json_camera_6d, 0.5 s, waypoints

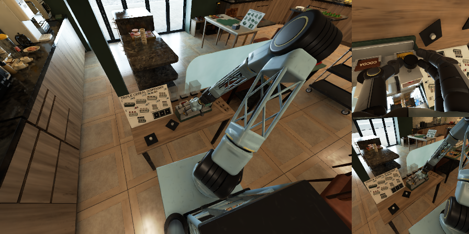R 110 -54 1013, -42 33 85, -87 13 -48, 33, tips 0 -29 176, 30 22 177, 0 28 179, -30 102 172. Base. Camera 937, 0 -60 -80
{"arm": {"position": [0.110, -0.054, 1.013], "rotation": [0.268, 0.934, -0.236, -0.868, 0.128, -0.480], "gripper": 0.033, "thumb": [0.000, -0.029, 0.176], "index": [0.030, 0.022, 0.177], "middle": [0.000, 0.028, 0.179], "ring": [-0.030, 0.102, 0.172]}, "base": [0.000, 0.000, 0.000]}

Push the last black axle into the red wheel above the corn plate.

{"arm": {"position": [0.108, -0.061, 1.018], "rotation": [0.259, 0.936, -0.239, -0.864, 0.113, -0.491], "gripper": 0.018, "thumb": [0.000, -0.021, 0.174], "index": [0.030, 0.020, 0.176], "middle": [0.000, 0.018, 0.176], "ring": [-0.030, 0.096, 0.175]}, "base": [0.000, 0.000, 0.000]}
